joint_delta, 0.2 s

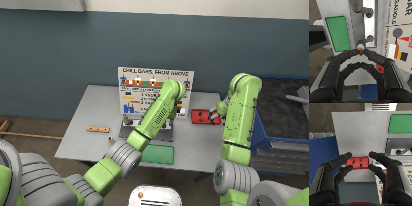R joints 12 -23 82 54 119 149 16, 463 -281 1041, 0 0 -100, -1 100 0, 39, tips 18 -27 146, 18 28 146, -18 28 147, -18 -27 146. L joints -31 0 51 57 127 139 -30, 474 -36 981, 0 0 -100, 99 -13 0, 8, tips 19 13 146, 18 -12 145, -18 -5 143, -18 6 143. Torso joints 830. Base. Head 5 55. Camera 105 5 1666, 57 5 -82, 9 -100 0

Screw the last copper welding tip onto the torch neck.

R500500500500500500500501t500501500i500500500m500500500r500500500 L499486519490504494411492t500486494i501518492m500511495r500488495 B500500500 E500500
